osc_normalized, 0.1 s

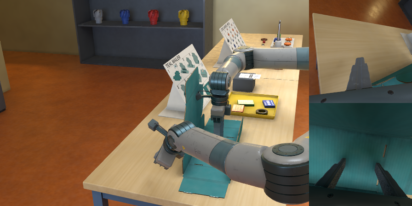R 531 -28 795, 0 0 -100, 4 -100 0, 80. L 673 292 880, 52 -55 -65, -18 -81 55, 0. Base. Camera 282 1271 1511, 35 -86 -38, -93 -35 -5

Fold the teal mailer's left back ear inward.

[-0.001, -0.002, -0.004, 0.000, 0.000, 0.000, -0.25, -0.017, -0.021, -0.031, -0.011, 0.094, -0.034, 1.00, 0.000, 0.000, 0.000]
